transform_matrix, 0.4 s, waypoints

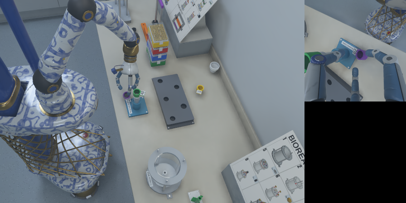R 370 123 881, -3 -48 -88, -23 86 -46, 59, tips 0 -37 147, 32 19 147, -32 19 147. Base. Camera 459 -632 2013, 3 52 -85, 100 5 6
matrix: -0.973 -0.228 -0.028 0.370 -0.187 0.858 -0.479 0.123 0.133 -0.461 -0.877 0.881; gripper: 0.059; thumb: 0.000 -0.037 0.147; index: 0.032 0.019 0.147; middle: -0.032 0.019 0.147
base: 0.000 0.000 0.000

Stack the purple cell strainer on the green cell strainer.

matrix: -0.971 -0.236 -0.036 0.368 -0.192 0.859 -0.475 0.114 0.143 -0.454 -0.879 0.854; thumb: 0.000 -0.036 0.147; index: 0.031 0.018 0.147; middle: -0.031 0.018 0.147
